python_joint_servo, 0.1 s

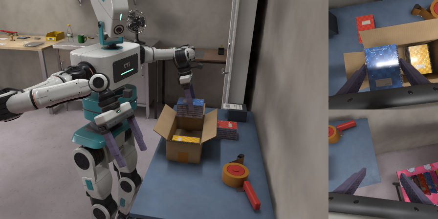R joints 79 91 -63 127 -99 82 42, 430 -400 256, 47 -5 -88, -9 -100 1, 103. L joints 85 51 -75 129 -101 101 91, 407 204 201, 25 7 -97, 27 -96 0, 95. Torso joints 406. Base. Camera 867 -1040 773, -41 81 -42, 89 45 1
right.servo_j([1.379, 1.583, -1.103, 2.224, -1.735, 1.426, 0.735])
right.gripper.move(0.103)
left.servo_j([1.479, 0.889, -1.315, 2.250, -1.769, 1.760, 1.580])
left.gripper.move(0.095)
torso.move(0.406)
base.move(0.000, 0.000, 0.000)

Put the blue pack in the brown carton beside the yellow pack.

right.servo_j([1.378, 1.584, -1.104, 2.225, -1.735, 1.424, 0.734])
left.servo_j([1.437, 0.895, -1.341, 2.264, -1.824, 1.734, 1.597])
left.gripper.move(0.085)
